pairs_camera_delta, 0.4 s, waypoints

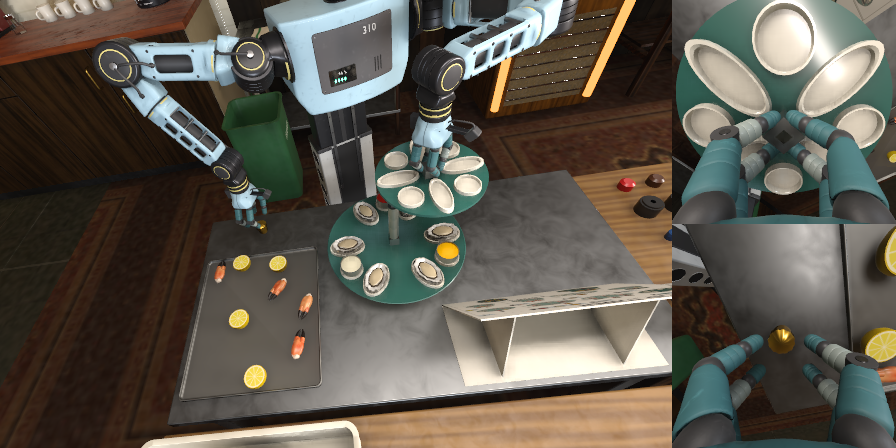R -255 -21 1049, 15 62 77, -21 78 -59, 42, tips 19 -29 131, 19 29 131, -19 29 131, -19 -29 131. L 211 -129 742, 16 62 77, -59 69 -42, 4, tips 20 9 130, 19 -11 130, -19 -11 130, -19 10 130. Base. Camera 824, -15 -63 -77

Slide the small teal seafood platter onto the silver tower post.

R: position x=+0 y=+0 z=+0 grip=-1 thumb thumb_x=+0 thumb_y=+0 thumb_z=-1 index index_x=+0 index_y=+0 index_z=+0 middle middle_x=+0 middle_y=-1 middle_z=+0 ring ring_x=+0 ring_y=+0 ring_z=+0 | L: position x=-82 y=+24 z=+4 rotation rx=+0.5 ry=+2.5 rz=+2.9 grip=-4 thumb thumb_x=-2 thumb_y=-22 thumb_z=-12 index index_x=+2 index_y=+35 index_z=-25 middle middle_x=+2 middle_y=+32 middle_z=-22 ring ring_x=+2 ring_y=-33 ring_z=-23 | base forward=+0 left=+0 turn_left=+0.0
